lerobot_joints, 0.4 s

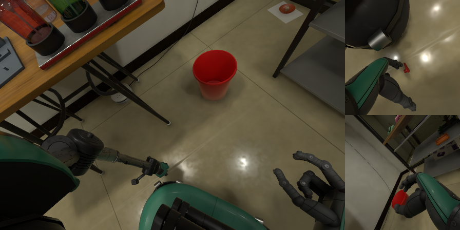R joints 7 70 -59 137 87 58 21, 375 -102 574, 53 84 -13, 84 -54 0, 42, tips 14 19 124, 24 75 125, 6 75 125, -10 40 66, -21 39 60. L joints 47 36 -107 56 16 -21 -29, 239 347 89, 28 58 -76, 34 68 65, 96, tips 15 12 123, 24 -106 124, 6 -106 125, -10 -40 66, -21 -39 59. Torso joints 6. Base. Head 27 39. Camera 284 39 962, 28 35 -89, 39 -89 -23
{"right_j1.pos": 7.2, "right_j2.pos": 70.0, "right_j3.pos": -59.4, "right_j4.pos": 136.5, "right_j5.pos": 87.2, "right_j6.pos": 57.8, "right_j7.pos": 21.1, "right_grip.pos": 43, "right_thumb_x.pos": 14.5, "right_thumb_y.pos": 18.8, "right_thumb_z.pos": 124.2, "right_index_x.pos": 23.5, "right_index_y.pos": 75.4, "right_index_z.pos": 125.2, "right_middle_x.pos": 6.2, "right_middle_y.pos": 75.4, "right_middle_z.pos": 125.1, "right_ring_x.pos": -9.7, "right_ring_y.pos": 40.3, "right_ring_z.pos": 66.0, "right_little_x.pos": -21.3, "right_little_y.pos": 39.0, "right_little_z.pos": 59.5, "left_j1.pos": 46.9, "left_j2.pos": 36.1, "left_j3.pos": -106.6, "left_j4.pos": 55.5, "left_j5.pos": 16.1, "left_j6.pos": -21.0, "left_j7.pos": -28.5, "left_grip.pos": 100, "left_thumb_x.pos": 15.2, "left_thumb_y.pos": 12.4, "left_thumb_z.pos": 123.0, "left_index_x.pos": 23.5, "left_index_y.pos": -105.6, "left_index_z.pos": 124.3, "left_middle_x.pos": 6.1, "left_middle_y.pos": -106.5, "left_middle_z.pos": 125.2, "left_ring_x.pos": -10.2, "left_ring_y.pos": -39.9, "left_ring_z.pos": 66.3, "left_little_x.pos": -21.2, "left_little_y.pos": -39.4, "left_little_z.pos": 59.5, "t1.pos": 6.0, "forward.pos": 0.0, "left.pos": 0.0, "turn_left.pos": 0.0, "pan.pos": 26.9, "tilt.pos": 38.9}

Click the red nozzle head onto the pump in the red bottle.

{"right_j1.pos": 7.2, "right_j2.pos": 70.0, "right_j3.pos": -59.4, "right_j4.pos": 136.5, "right_j5.pos": 87.2, "right_j6.pos": 57.8, "right_j7.pos": 21.1, "right_grip.pos": 43, "right_thumb_x.pos": 14.6, "right_thumb_y.pos": 18.6, "right_thumb_z.pos": 124.2, "right_index_x.pos": 23.5, "right_index_y.pos": 75.8, "right_index_z.pos": 125.2, "right_middle_x.pos": 6.2, "right_middle_y.pos": 74.9, "right_middle_z.pos": 125.0, "right_ring_x.pos": -9.7, "right_ring_y.pos": 40.3, "right_ring_z.pos": 66.1, "right_little_x.pos": -20.7, "right_little_y.pos": 38.6, "right_little_z.pos": 59.6, "left_j1.pos": 45.3, "left_j2.pos": 33.6, "left_j3.pos": -106.2, "left_j4.pos": 50.6, "left_j5.pos": 11.5, "left_j6.pos": -20.7, "left_j7.pos": -28.7, "left_grip.pos": 100, "left_thumb_x.pos": 15.4, "left_thumb_y.pos": 11.9, "left_thumb_z.pos": 122.6, "left_index_x.pos": 23.5, "left_index_y.pos": -105.6, "left_index_z.pos": 124.4, "left_middle_x.pos": 6.2, "left_middle_y.pos": -107.2, "left_middle_z.pos": 124.7, "left_ring_x.pos": -10.4, "left_ring_y.pos": -40.0, "left_ring_z.pos": 66.3, "left_little_x.pos": -20.9, "left_little_y.pos": -39.4, "left_little_z.pos": 59.4, "t1.pos": 6.0, "forward.pos": 0.0, "left.pos": 0.0, "turn_left.pos": 0.0, "pan.pos": 26.9, "tilt.pos": 38.9}
